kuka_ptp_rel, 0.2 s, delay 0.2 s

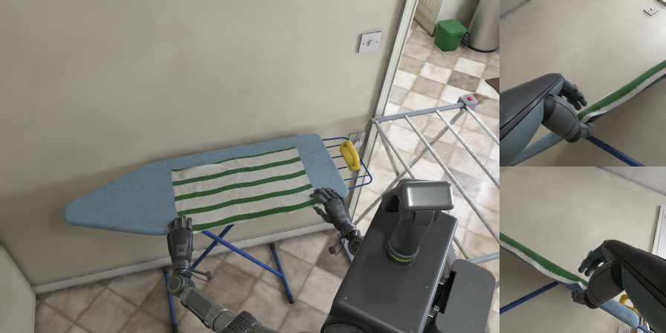R joints -32 11 110 -125 -32 136, 403 -468 880, 81 -42 -41, 37 -18 91, 40, tips 18 27 148, 25 84 149, 5 85 149, -15 85 145, -32 88 130. L joints 38 -7 38 116 -47 -121, 766 -111 876, 49 -73 -48, -27 40 -88, 40, tips 18 -26 148, 25 -85 149, 5 -84 149, -15 -85 145, -33 -88 130. Torso joints 809. Camera 76 652 2313, 33 -59 -74, -87 -50 1

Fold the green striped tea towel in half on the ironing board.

R: PTP_REL {A1 -0.17, A2 -0.30, A3 0.13, A4 -0.43, A5 0.08, A6 0.19}
R: GRIP(27.5)
R: SET_thumb({thumb_x 0.0, thumb_y -1.8, thumb_z -0.8})
R: SET_index({index_x 0.0, index_y -3.3, index_z 0.0})
R: SET_middle({middle_x 0.0, middle_y -2.8, middle_z 0.0})
R: SET_ring({ring_x 0.0, ring_y -3.9, ring_z 0.0})
R: SET_little({little_x 0.0, little_y -3.3, little_z 0.0})
L: PTP_REL {A1 -0.61, A2 0.01, A3 1.27, A4 -0.88, A5 0.12, A6 1.02}
L: GRIP(31.9)
L: SET_index({index_x 0.0, index_y 3.8, index_z 0.0})
L: SET_middle({middle_x 0.0, middle_y 3.3, middle_z 0.0})
L: SET_ring({ring_x 0.0, ring_y 3.3, ring_z 0.0})
L: SET_little({little_x 0.0, little_y 3.4, little_z 0.0})
